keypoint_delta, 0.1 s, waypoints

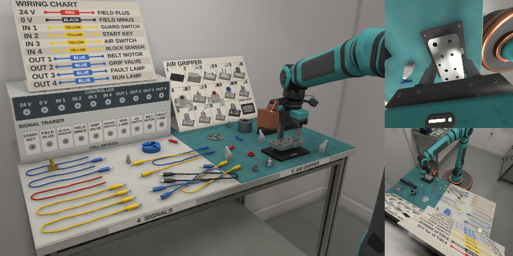R 342 437 1060, 0 100 0, 51 0 -86, 59. Base. Camera 485, 1 35 94, 100 -2 0

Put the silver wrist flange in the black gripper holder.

R498506502506499489494499509 B500499500
